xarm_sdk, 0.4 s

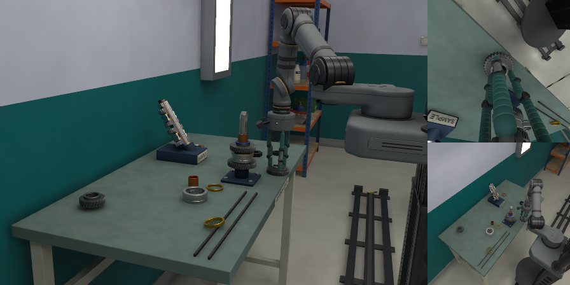R 404 -260 35, 0 0 -100, -100 10 0, 46. Base. Camera 116 1285 516, 32 -91 -25, -94 -34 2
arm.set_servo_cartesian([404.2, -260.1, 34.8, -179.9, -0.1, -95.5])
arm.set_gripper_position(305)
base.move(0.0, 0.0, 0.0)

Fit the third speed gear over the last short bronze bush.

arm.set_servo_cartesian([406.7, -256.9, 69.0, -179.9, -0.1, -95.4])
arm.set_gripper_position(245)
